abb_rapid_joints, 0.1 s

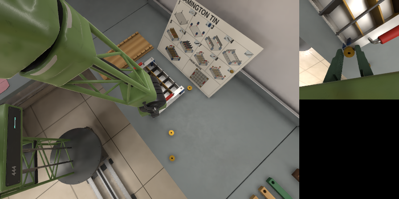R joints 0 47 113 -1 20 88, 796 4 916, 0 -1 -100, 100 5 0, 31. Torso joints 755. Base. Camera 781 -144 1556, 3 32 -95, 95 -30 -7
MoveAbsJ [-0.4,46.8,113.2,-0.9,19.9,88.3], vmax, fine, tool0;
g_MoveTo 31.1;
Set_torso [755.0];
Set_base [0.0,0.0,0.0];

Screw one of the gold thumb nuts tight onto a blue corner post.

MoveAbsJ [-0.3,46.8,113.1,0.2,20.3,66.6], vmax, fine, tool0;
